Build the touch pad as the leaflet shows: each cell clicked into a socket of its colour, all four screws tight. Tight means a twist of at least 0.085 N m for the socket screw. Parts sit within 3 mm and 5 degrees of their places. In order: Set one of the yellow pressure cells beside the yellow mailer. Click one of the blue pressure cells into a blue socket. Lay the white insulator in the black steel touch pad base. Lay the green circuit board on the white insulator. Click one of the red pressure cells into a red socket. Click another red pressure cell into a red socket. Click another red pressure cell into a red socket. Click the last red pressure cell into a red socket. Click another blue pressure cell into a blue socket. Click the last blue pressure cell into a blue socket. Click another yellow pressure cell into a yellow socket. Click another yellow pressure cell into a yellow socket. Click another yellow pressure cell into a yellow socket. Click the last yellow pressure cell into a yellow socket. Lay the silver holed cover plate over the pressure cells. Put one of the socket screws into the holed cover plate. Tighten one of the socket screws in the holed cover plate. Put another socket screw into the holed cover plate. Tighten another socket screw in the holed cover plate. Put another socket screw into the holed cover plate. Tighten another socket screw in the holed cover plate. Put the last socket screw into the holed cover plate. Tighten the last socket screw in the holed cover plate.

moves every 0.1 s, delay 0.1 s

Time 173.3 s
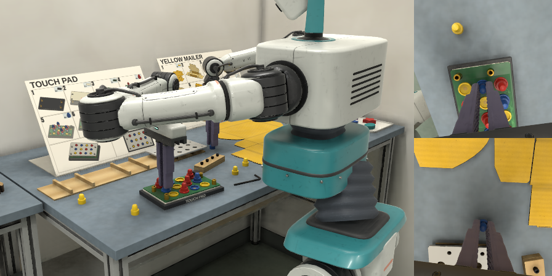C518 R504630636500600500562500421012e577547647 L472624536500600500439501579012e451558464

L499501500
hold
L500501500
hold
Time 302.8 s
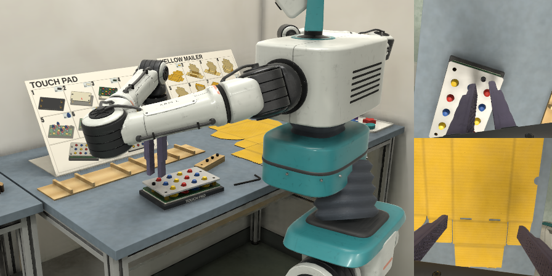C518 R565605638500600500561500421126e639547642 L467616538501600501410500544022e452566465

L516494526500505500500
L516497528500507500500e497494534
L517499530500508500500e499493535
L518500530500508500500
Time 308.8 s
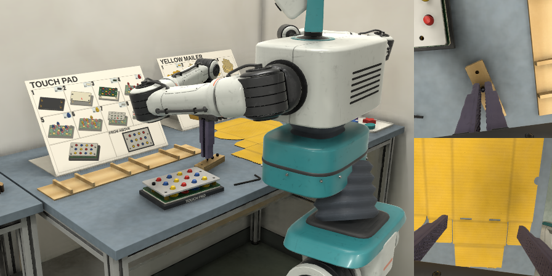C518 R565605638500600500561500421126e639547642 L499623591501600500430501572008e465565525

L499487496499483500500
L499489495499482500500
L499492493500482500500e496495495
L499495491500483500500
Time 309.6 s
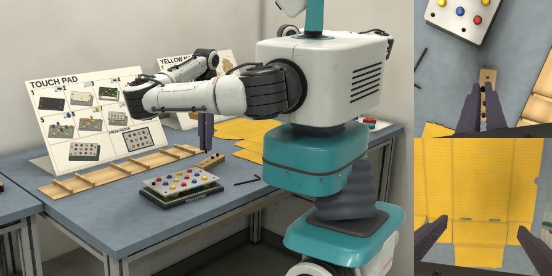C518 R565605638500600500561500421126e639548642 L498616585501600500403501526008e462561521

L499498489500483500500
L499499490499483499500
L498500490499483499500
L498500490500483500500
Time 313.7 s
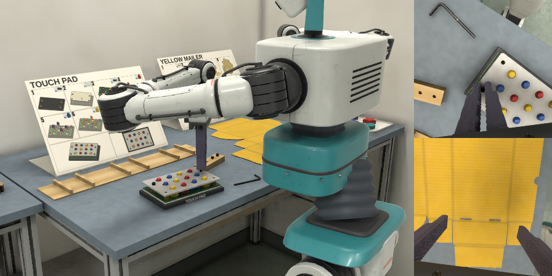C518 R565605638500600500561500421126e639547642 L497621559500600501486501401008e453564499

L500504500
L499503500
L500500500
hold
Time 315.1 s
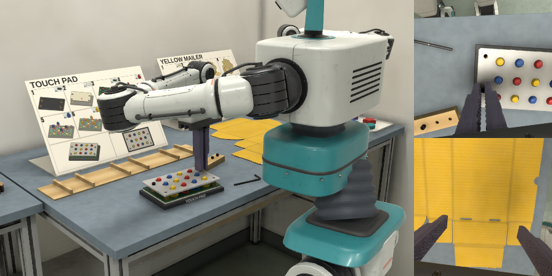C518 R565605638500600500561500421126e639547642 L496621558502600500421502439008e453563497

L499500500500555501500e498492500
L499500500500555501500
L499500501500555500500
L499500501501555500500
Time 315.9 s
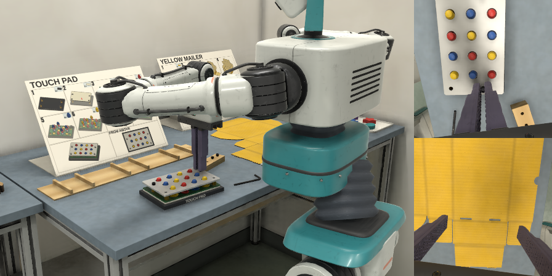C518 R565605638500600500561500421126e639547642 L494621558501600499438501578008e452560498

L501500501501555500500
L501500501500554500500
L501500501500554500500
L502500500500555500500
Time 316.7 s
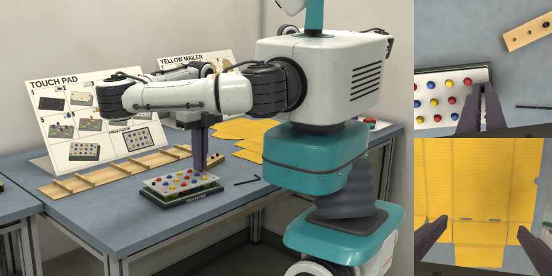C518 R565605638500600500561500421126e639546642 L494621561499600500582501558008e452557498

L501500499500518499500
hold
L501500499500501500500
hold
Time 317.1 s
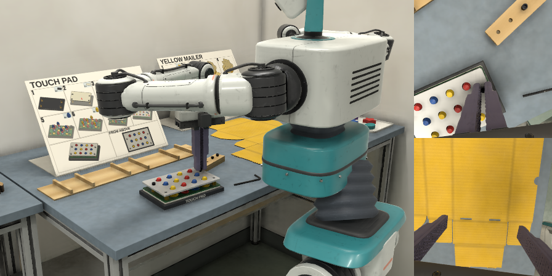C518 R565604638500600500561500421126e639547642 L495621561499600500593501537008e452556498

L501500499499500500507
hold
hold
hold
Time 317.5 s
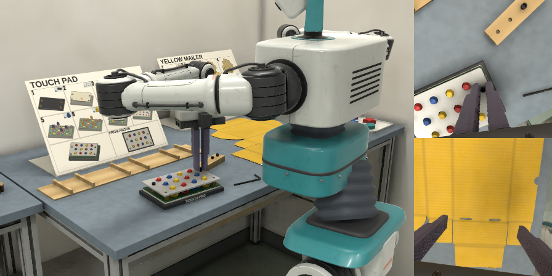C518 R565605638500600500561500421126e639547642 L495621561499600499593501537015e452556498

L500500500500497500500
L500500500500487500500
L500501500500474500500
L500501500500461500500
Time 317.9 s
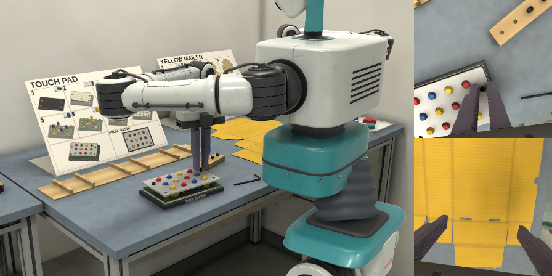C518 R565605638500600500561500421126e639547642 L495622561499600499584501555015e452557498

L499500500500451500500
L500500500500446500500
L500500500500445500500
L500500499500446500500e500501499
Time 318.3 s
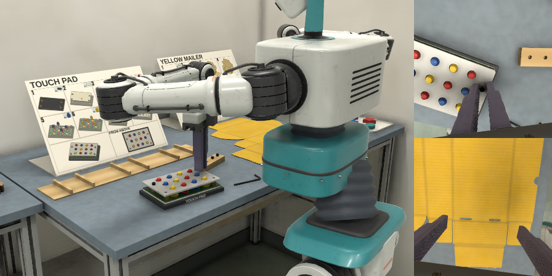C518 R565605638500600500561500421126e639547642 L494622560500600499530501595015e452558498

L500501499500446500500
L500501500499445500500
L500500500499445500500
L501500500500446500500
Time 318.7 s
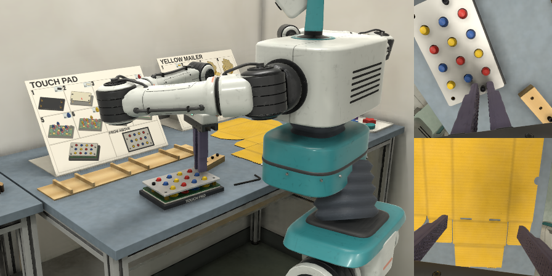C518 R565605638500600500561500421126e639547642 L494622559501600499441501581015e452560498

L501501499500446500500e500502499
L500501499500445500500
L499500500500445500500
L500500500499445500500
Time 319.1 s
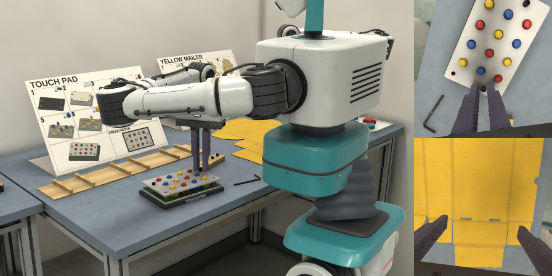C518 R565605638500600500561500421126e639547642 L495622558501600500401501512015e452562498

L500500500499446500500
L500500500500446500500e500502500
L500500500500445500500
L500500500500445500500
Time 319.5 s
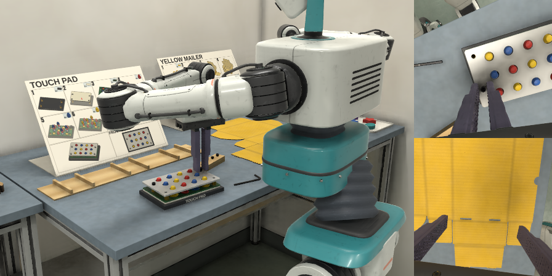C518 R565605638500600500561500421126e639547642 L496622559501600501424501434015e453563498

L500500500500447500500
L500499500500456500500
L500500499500467500500
L500500500500482500500
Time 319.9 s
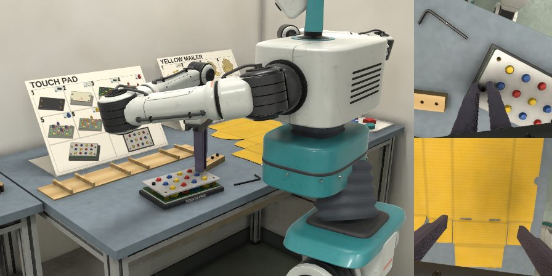C518 R565605638500600500561500421126e639547642 L496622559500600501481501402015e453565498

L500500500
hold
hold
L500500500500500500496
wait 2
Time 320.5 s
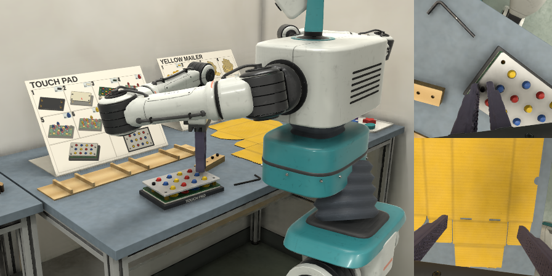C518 R565605638500600500561500421126e639547642 L496622559500600501486501401015e453566498

hold
L500500500500500500497
hold
L500500500500500500497
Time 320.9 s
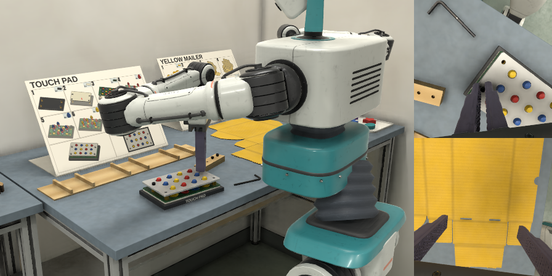C518 R565605638500600500561500421126e639547642 L496622559500600501486501401009e453566498

hold
L500500499500507500500
L500500499500519500500
L500500500500533500500e499494499
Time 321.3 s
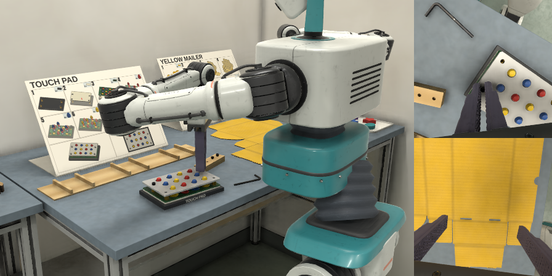C518 R565605638500600500561500421126e639547642 L496622559500600501473501404009e453565498

L500500500500545500500
L500500500500552500500
L500500500500554500500
L500500500500555500500
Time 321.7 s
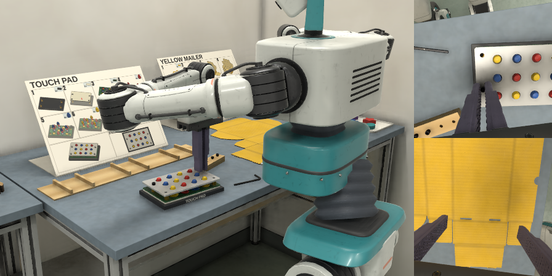C518 R565605638500600500561500421126e639547642 L496622558501600501415501447009e453563498

L500500500500555500500
L500500500500555500500
L500500500500555500500e499493500
L501500501500554500500
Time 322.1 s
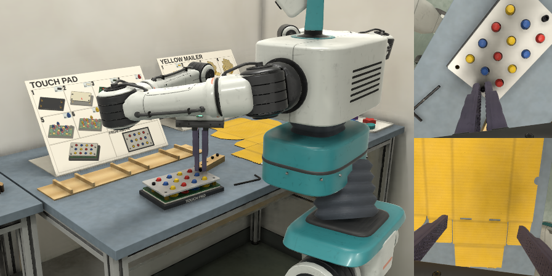C518 R565605638500600500561500421126e639547642 L495622558501600500402501518009e452562498

L501500500500554500500
L501500500500555500500
L501500500500555499500
L501500500500555499500
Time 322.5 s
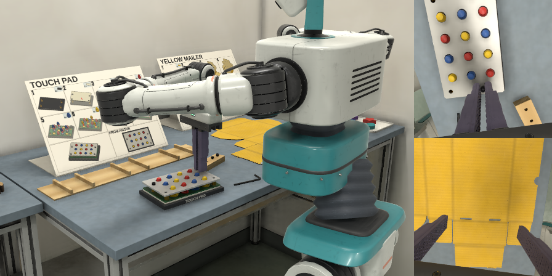C518 R565605638500600500561500421126e639546642 L494622559501600499455501589009e452560498

L501499500501554500500
L501499500501554500500e499494499
L501500500500555499500
L501500500500555500500
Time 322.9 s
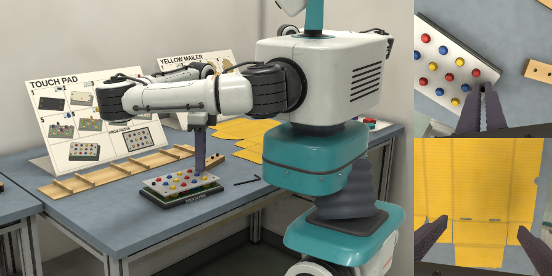C518 R565605638500600500561500421126e639546642 L494622560500600499536501593009e452558498

L501499500500555500500
L501499499500549500500
L501499499500539499500
L501499499500525499507
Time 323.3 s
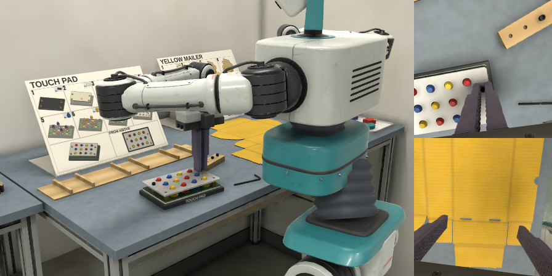C518 R565605638500600500561500421126e639546642 L495622561499600500589501546009e452557498

L501499499500511500500
hold
hold
L499500500500493500500
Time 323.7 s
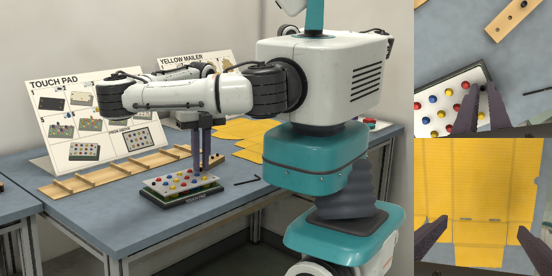C518 R565605638500600500561500421126e639546642 L495622560499600500593501537016e452557498

L499500500500481500500
L500500500500467500500e500499500
L500500500500454500500
L500500500500448500500
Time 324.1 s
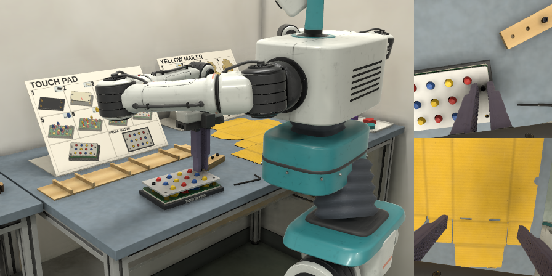C518 R565604638500600500561500421126e639546642 L495622560499600499573501568016e452557498

L500500500500446500500
L500500500500445500500e500501500
L500500500500445500500
L499500500499446500500
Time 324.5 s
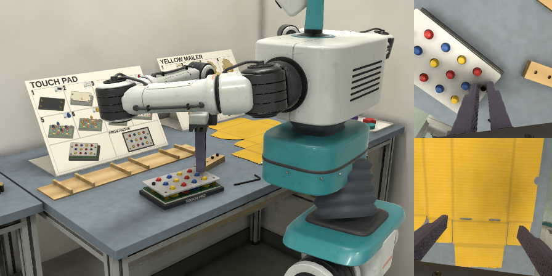C518 R565605638500600500561500421126e639546642 L494622559500600500489501599016e452558498

L499500500499446500500
L500500500500445500500
L500500500500445500500e500502500
L500501500500446500500
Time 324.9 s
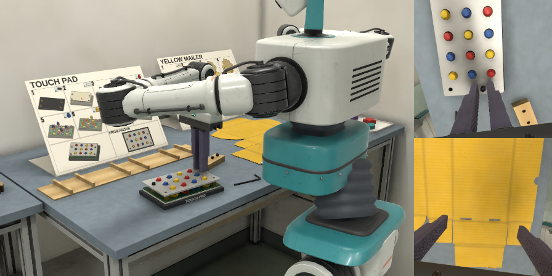C518 R565605638500600500561500421126e639547642 L494622559501600500419501559016e452560498

L500500500500446500500
L500500500500445500500
L500500500500445500500
L501500500500446499500e500502499
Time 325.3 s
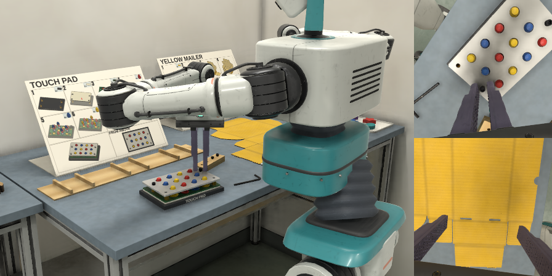C518 R565605638500600500561500421126e639547642 L495622558501600501402501480016e452562498

L500500500499446499500
L500500500499445500500
L501500500500445500500
L500500500500451500500
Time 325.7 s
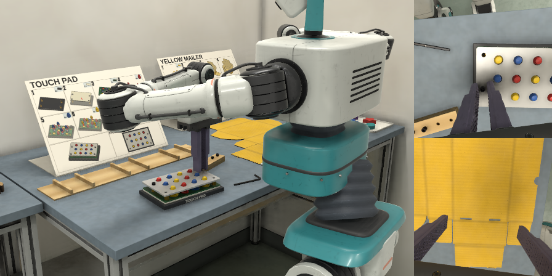C518 R565605638500600500561500421126e639547642 L496622559501600501448501414016e453564498

L500500500500461500500
L500500500500475500500
L500500500500489500500
hold
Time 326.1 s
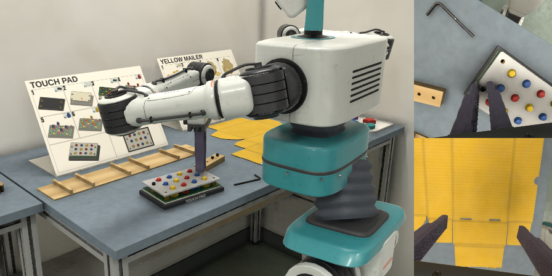C518 R565605638500600500561500421126e639547642 L496622559500600501486501401016e453565498

hold
L500500500500501500496
hold
L500500500500500500500
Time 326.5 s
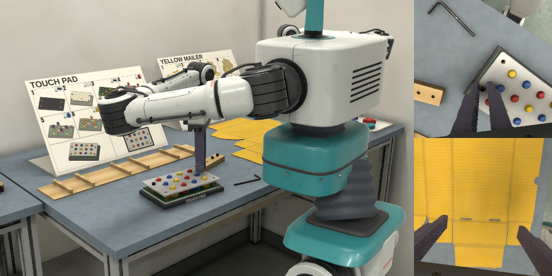C518 R565605638500600500561500421126e639547642 L496622559500600501486501401016e453566498

hold
L500500500500500500496
L500500500500500500497
hold
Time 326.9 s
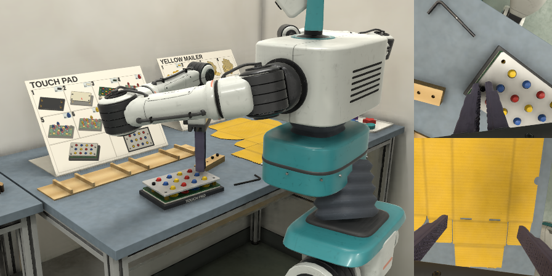C518 R565605638500600500561500421126e639547642 L496622559500600501486501401009e453566498

L500500500500500500497
hold
hold
L500500500500502500500
L500500499500513500500
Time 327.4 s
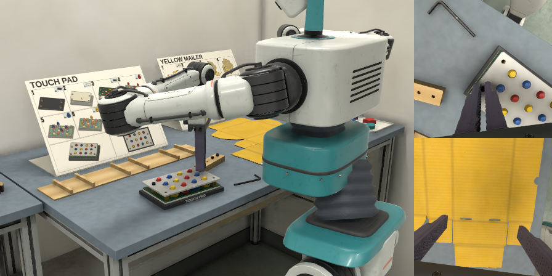C518 R565605638500600500561500421126e639547642 L496622559500600501486501401008e453566498

L500500499500526500500e499494500
L500500499500539500500
L500500499500549500500
L500500499500554500500
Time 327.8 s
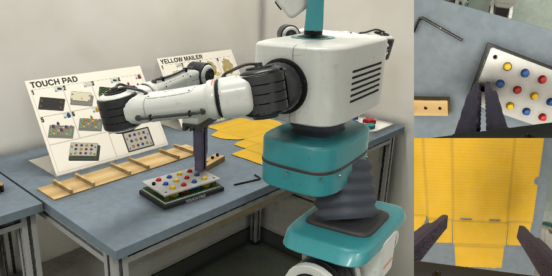C518 R565605638500600500561500421126e639547642 L496622559501600501443501418008e453564498

L500500500500555500500
L500501500500554500500
L500501500500554500500e499493501
L500501500500555500500
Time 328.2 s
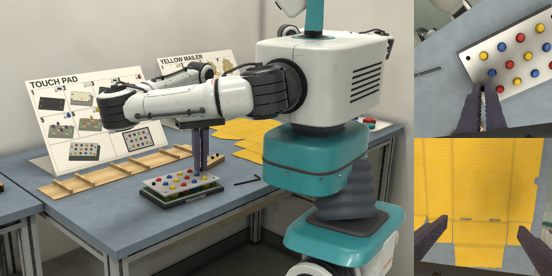C518 R565605638500600500561500421126e639547642 L495622558502600501401502486008e452562498

L500501500500555500500
L500501500500555500500
L500501499501554500500
L500501499501554500500
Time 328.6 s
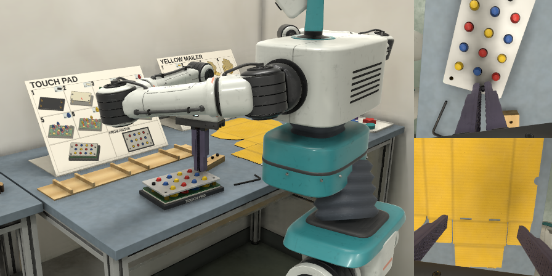C518 R565605638500600500561500421126e639547642 L494622559502600499417502556008e452560498

L500501499500555501500e500494501
L501501499500555501500
L501501500500554500500
L501501500500555500500
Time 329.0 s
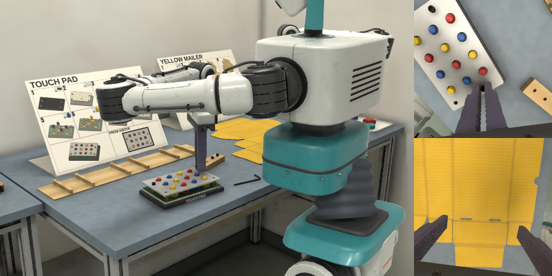C518 R565605638500600500561500421126e639546642 L494622560500600499495501600008e452558498

L500501499500555500500
L500501499500555500500
L501501499500553500500
L501501499500544500500
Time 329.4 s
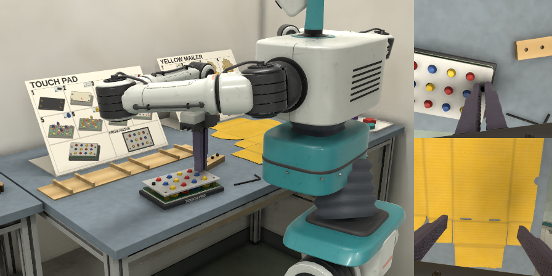C518 R565605638500600500561500421126e639546642 L494622560499600500570501571008e452557498

L500501499500533499507
L500501499500518499500
hold
hold
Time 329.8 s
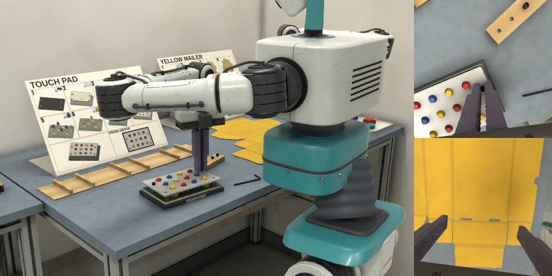C518 R565605638500600500561500421126e639546642 L495622560500600500593500537013e452557497

L500500500500498500500e500496501
L501499501500487500500
L501499501499474500500
L500500500499461500500
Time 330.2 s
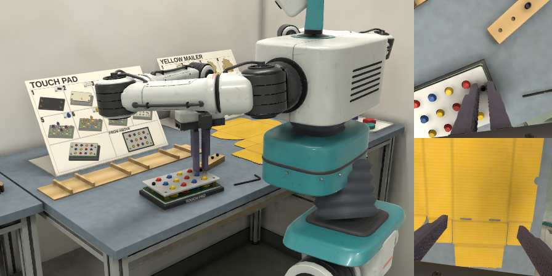C518 R565605638500600500561500421126e639546642 L495622560500600500587500550015e452557498

L499500500500451500500
L499500500500446500500
L500500500500445500500
L500500500499445501500e500500502
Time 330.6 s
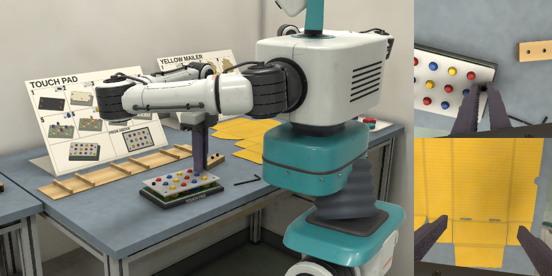C518 R565605638500600500561500421126e639546642 L494622560501600499530500595015e452559497

L500500500499446500500
L500500500500446500500
L500500499500445500500
L500500500500445500500
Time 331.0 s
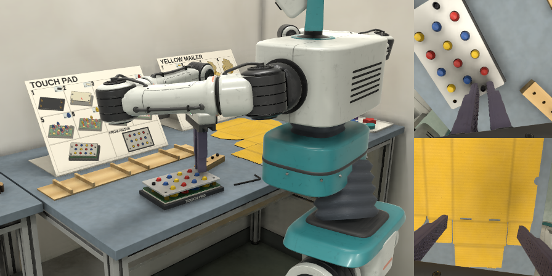C518 R565605638500600500561500421126e639547642 L494622559501600499450501587015e452560497

L500500500499446500500
L500500500499446500500e501501502
L500500500500445500500
L501500500500445500500
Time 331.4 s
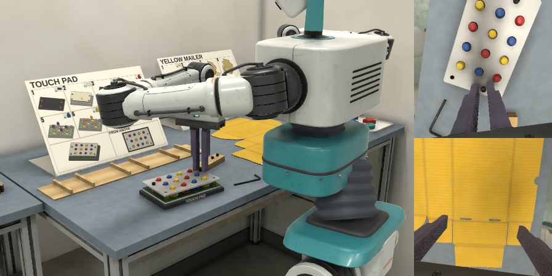C518 R565604638500600500561500421126e639547642 L495622558501600500402501522015e452561498

L501500500500446500500
L500500500500446500500
L500500500499445500500e500502500
L500500500499445500500
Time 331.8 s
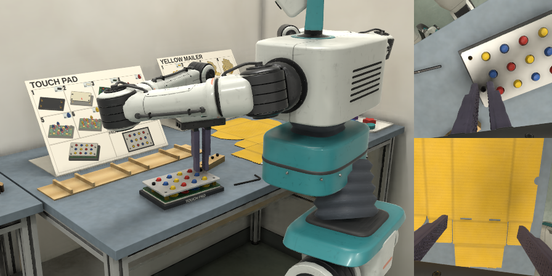C518 R565605638500600500561500421126e639546642 L496622558501600501418501443015e453563498

L500500501500447500500
L500500500500456500500
L499500500500467500500
L499501500500482500500
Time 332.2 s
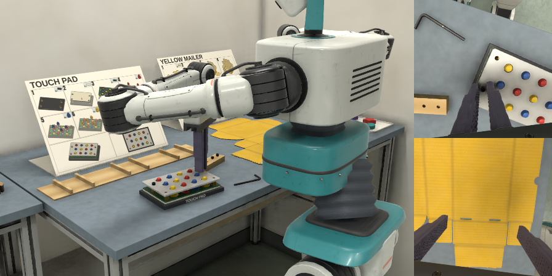C518 R565605638500600500561500421126e639546642 L496622559500600501470501404015e453565498

hold
hold
hold
L501500500500500500496
hold
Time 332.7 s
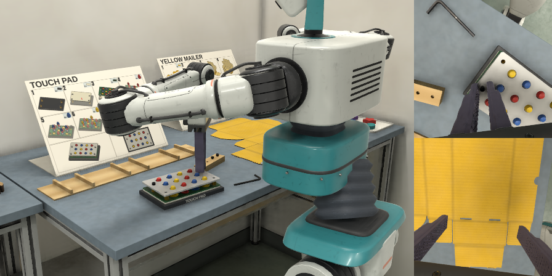C518 R565605638500600500561500421126e639546642 L496622559500600501486501401015e453565498

L500500500
L500500500500500500497
hold
L500500499500500500497
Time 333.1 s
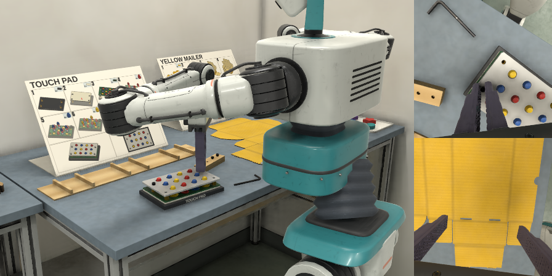C518 R565605638500600500561500421126e639546642 L496622559500600501486501401009e453565498

L500500499500507500500
L500500499500519500500
L500500500500533500500e498494500
L500500500500546500500
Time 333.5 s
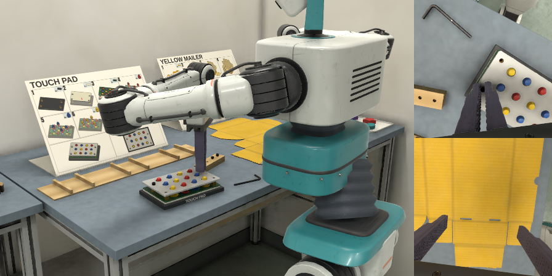C518 R565605638500600500561500421126e639547642 L496622559500600501467501406009e453564498

L500500500500552500500
L500500500500554500500
L500500500500555500500
L500500500500555500500
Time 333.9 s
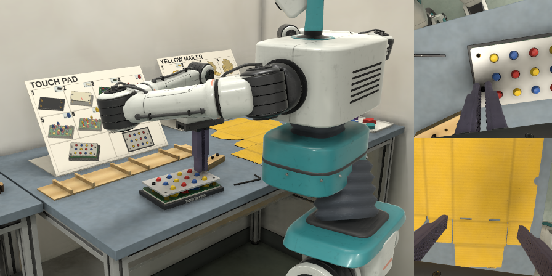C518 R565605638500600500561500421126e639547642 L496622558501600500410501457009e453563498

L500500500500554500500e499493500
L500500500500554500500
L500500500500555500500
L500500500500555500500
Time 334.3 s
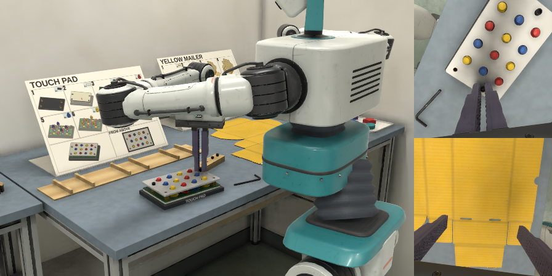C518 R565605638500600500561500421126e639547642 L495622558501600499407501537009e452561498

L500500500501554500500
L500500500501554500500
L501500500500555500500e499494500
L501500500500555500500
